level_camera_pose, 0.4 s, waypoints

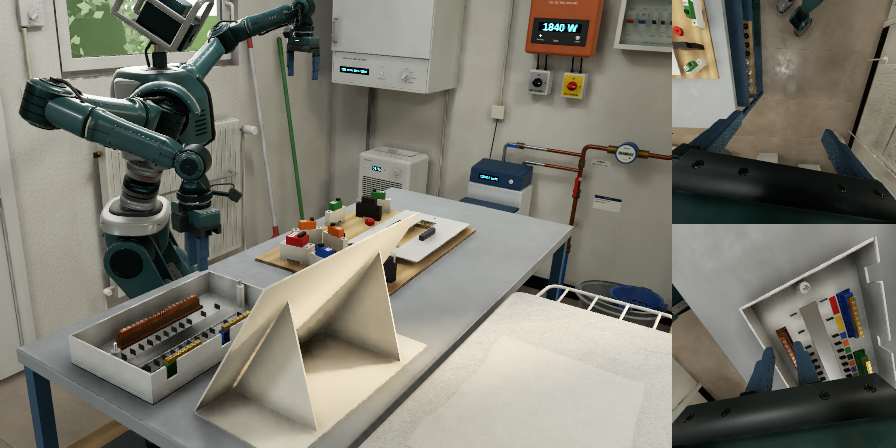R -264 511 1167, 0 100 0, 70 0 -71, 27. L -102 233 2094, 0 100 0, -70 0 72, 110. Base. Camera 624, 1 34 94, 100 -4 0
R434628542500600500570500429027 L475558773500600500430500572110 B500500500

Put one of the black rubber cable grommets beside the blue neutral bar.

R452628567500600500547500412027
